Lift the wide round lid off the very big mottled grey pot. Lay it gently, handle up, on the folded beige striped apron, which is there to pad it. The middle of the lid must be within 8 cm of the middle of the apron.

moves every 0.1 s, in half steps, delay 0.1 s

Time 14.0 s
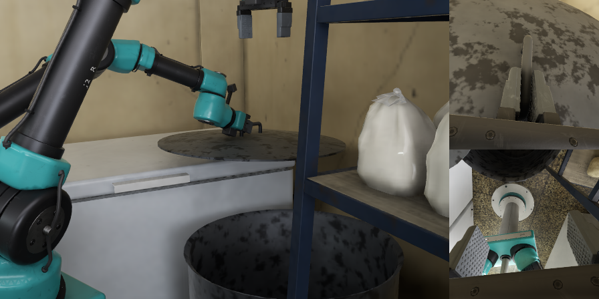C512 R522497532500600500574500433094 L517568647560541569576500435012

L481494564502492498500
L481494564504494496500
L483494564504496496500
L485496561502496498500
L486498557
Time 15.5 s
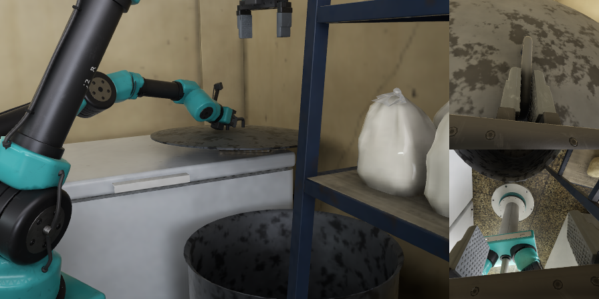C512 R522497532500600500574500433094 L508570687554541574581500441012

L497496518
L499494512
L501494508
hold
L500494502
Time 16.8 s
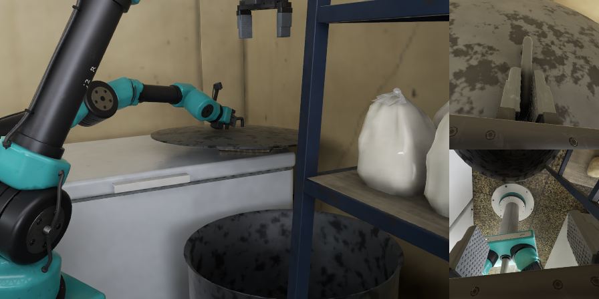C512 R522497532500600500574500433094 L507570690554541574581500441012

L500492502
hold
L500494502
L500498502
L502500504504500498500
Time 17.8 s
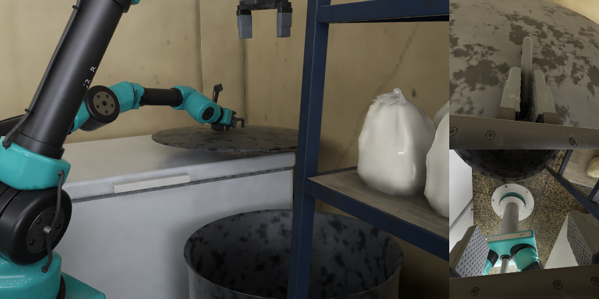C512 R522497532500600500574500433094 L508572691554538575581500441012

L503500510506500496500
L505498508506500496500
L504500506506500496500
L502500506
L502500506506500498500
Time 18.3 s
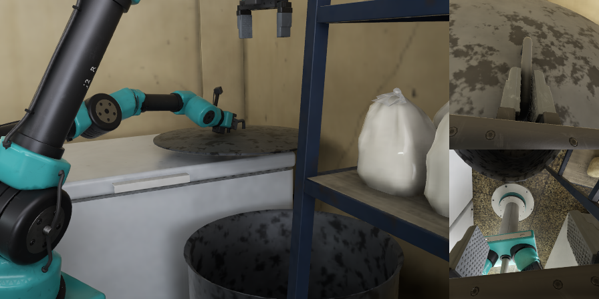C512 R522497532500600500574500433094 L509573693555534576581500441012

L502500504
L502500502
L502500500
L502500500
L502500502
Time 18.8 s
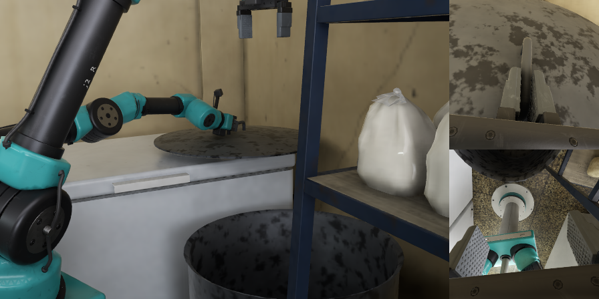C512 R522497532500600500574500433094 L509575694555534576581501441012

L500502502
L500500502
L500498502
L500500502
L500500502
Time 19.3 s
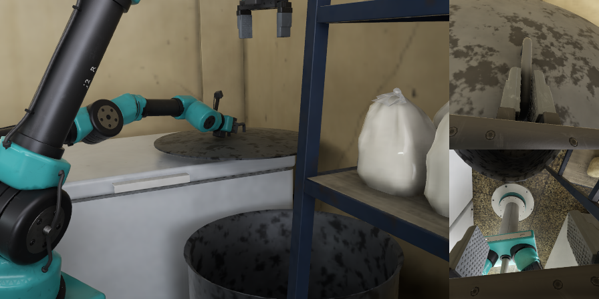C512 R522497532500600500574500433094 L509577694555534576581501441012

L502500500
L502500500
L500500500
L500502500
L500502500
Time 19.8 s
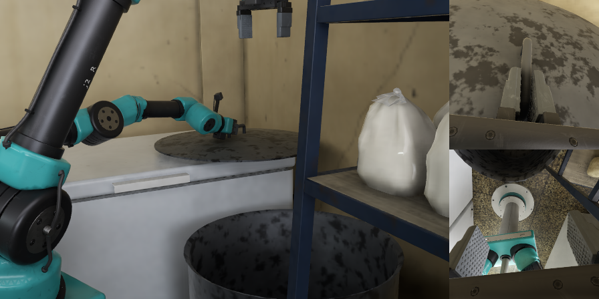C512 R522497532500600500574500433094 L509578694555532577581500441012

L500504500
L500504498
L500496498502500498500
L500496498500500500500
hold
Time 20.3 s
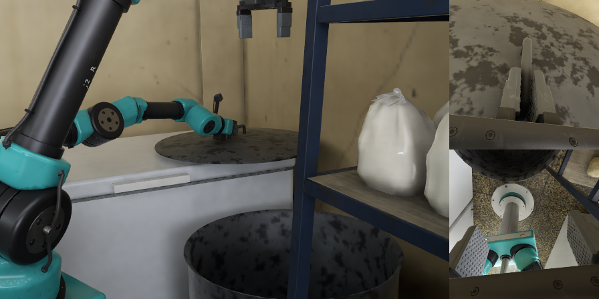C512 R522497532500600500574500433094 L509579694556531577581500441012

hold
hold
hold
hold
L500496498498502500500
L498498498
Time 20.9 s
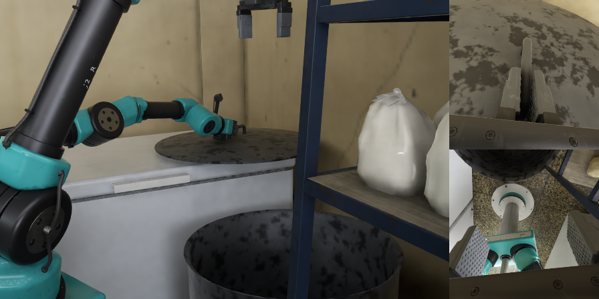C512 R522497532500600500574500433094 L509579694556531577581500441012

hold
L500500498498500502500
hold
hold
hold
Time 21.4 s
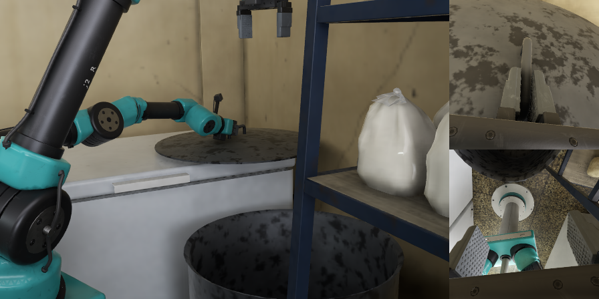C512 R522497532500600500574500433094 L509579694556532577581500441012

L498502498
hold
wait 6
L500496498502500498500
hold
L500496500
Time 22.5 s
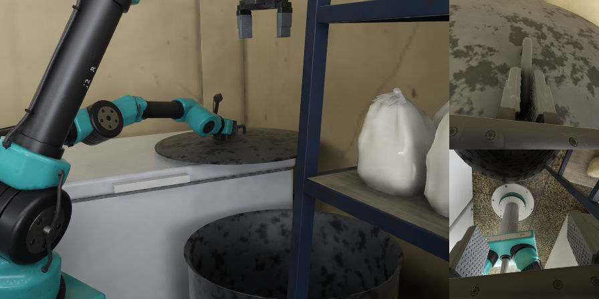C512 R522497532500600500574500433094 L509579693556531577581500441012

hold
hold
L500496498
hold
L500496500
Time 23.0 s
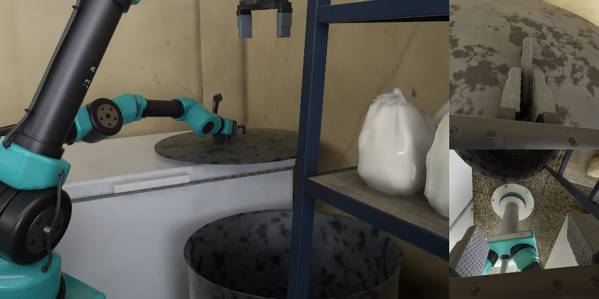C512 R522497532500600500574500433094 L509579693556531577581500441012

hold
L500496502502500498540
L502500502500500500500
hold
hold
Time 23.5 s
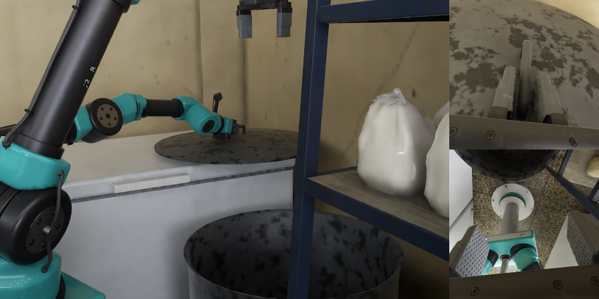C512 R522497532500600500574500433094 L509579693556532576581500441031

hold
hold
L500500500500500500509
hold
L498500500496500502513
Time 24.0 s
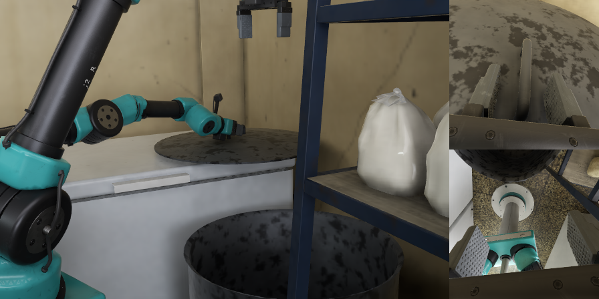C512 R522497532500600500574500433094 L509579693556532577581500441058

L498494500
L496484498498498502510
L493474492
L491466489498498500514
L487464483498498502500
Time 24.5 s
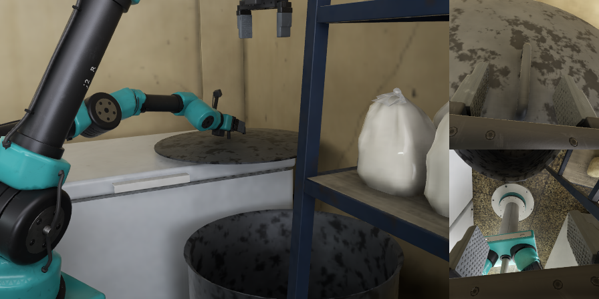C512 R522497532500600500574500433094 L507573692555534577581500442085

L484462477498498502509
L482458475498498502500
L482454473496496502500
L480452471
L477454468498498502500
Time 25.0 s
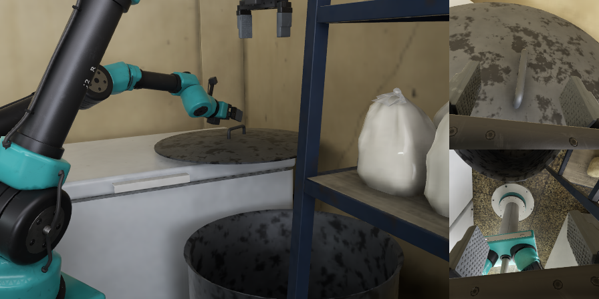C512 R522497532500600500574500433094 L503562685552536577583500444094

L475454466498498502500
L473458468496496502500
L476460470
L478462470498498502500
L480466471498498502500
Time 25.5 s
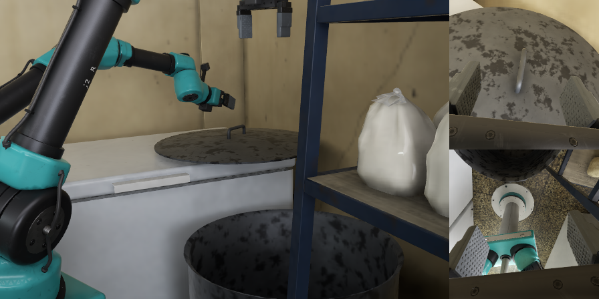C512 R522497532500600500574500433094 L496550676550538578584500446094

L484474475
L488482481498498500500
L491488489
L496494494
hold
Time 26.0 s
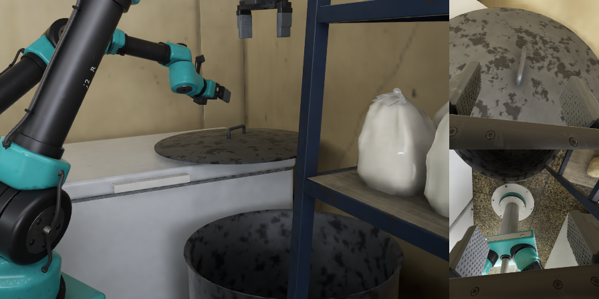C512 R522497532500600500574500433094 L493545672549539578585500447094

hold
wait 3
L498502498
hold
hold
hold
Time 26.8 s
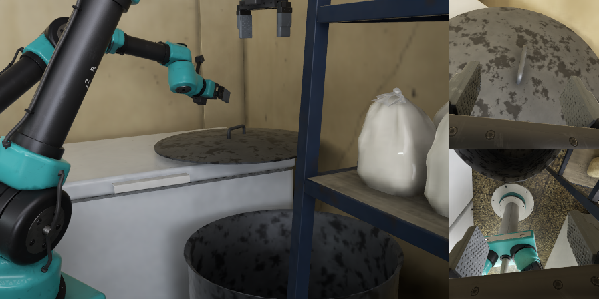C512 R522497532500600500574500433094 L493545672549539578585500447094

hold
hold
hold
hold
hold
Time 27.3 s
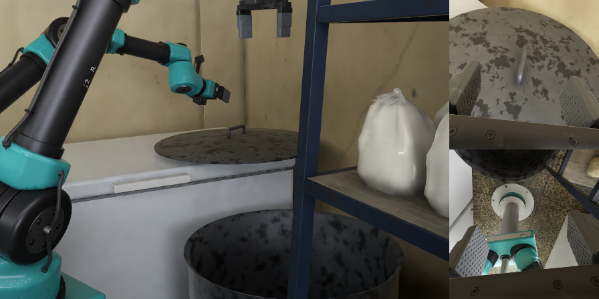C512 R522497532500600500574500433094 L493545672549539578585500447094

hold
hold
hold
hold
hold
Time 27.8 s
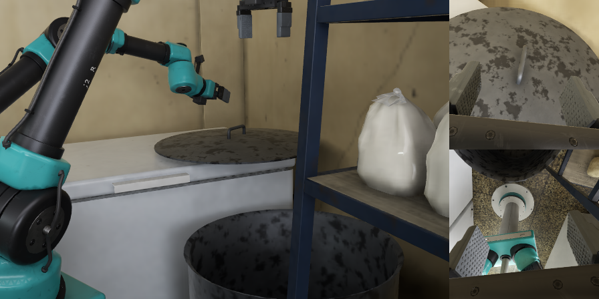C512 R522497532500600500574500433094 L493545672549539578585500447094

done
